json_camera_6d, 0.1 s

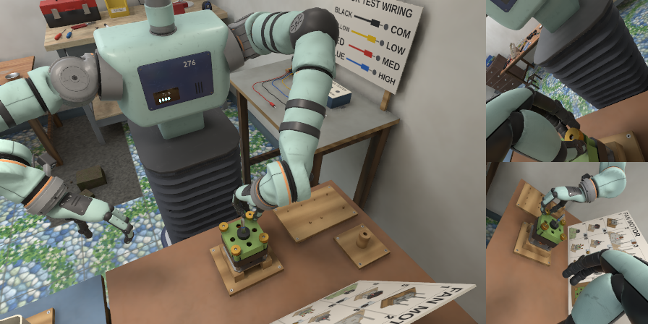R -252 135 550, 5 75 66, 100 2 -9, 65, tips 12 1 104, 20 78 105, 5 79 105. L 17 121 678, 5 75 66, 79 38 -48, 11, tips 14 -28 104, 20 -51 105, 5 -51 105. Base. Camera 664, -5 -75 -66
{"right": {"position": [-0.252, 0.135, 0.550], "rotation": [0.083, -0.662, 0.745, 0.995, 0.018, -0.094], "gripper": 0.065, "thumb": [0.012, 0.001, 0.104], "index": [0.020, 0.078, 0.105], "middle": [0.005, 0.079, 0.105]}, "left": {"position": [0.017, 0.121, 0.678], "rotation": [0.611, -0.546, 0.573, 0.790, 0.378, -0.482], "gripper": 0.011, "thumb": [0.014, -0.028, 0.104], "index": [0.020, -0.051, 0.105], "middle": [0.005, -0.051, 0.105]}, "base": [0.000, 0.000, 0.000]}

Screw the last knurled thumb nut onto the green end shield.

{"right": {"position": [-0.252, 0.135, 0.550], "rotation": [0.083, -0.662, 0.745, 0.995, 0.018, -0.094], "gripper": 0.065, "thumb": [0.012, 0.001, 0.104], "index": [0.020, 0.079, 0.105], "middle": [0.005, 0.078, 0.105]}, "left": {"position": [0.016, 0.121, 0.679], "rotation": [0.525, -0.584, 0.619, 0.850, 0.319, -0.420], "gripper": 0.013, "thumb": [0.014, -0.027, 0.104], "index": [0.020, -0.053, 0.105], "middle": [0.005, -0.053, 0.105]}, "base": [0.000, 0.000, 0.000]}
